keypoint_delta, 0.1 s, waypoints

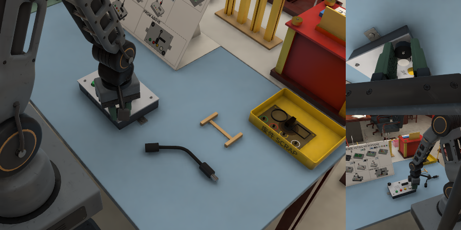R -103 730 652, 0 100 0, -91 0 -41, 25. Base. Camera 787, 3 75 66, 100 -4 0

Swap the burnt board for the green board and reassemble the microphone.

R501499500480499480522499519 B500500500
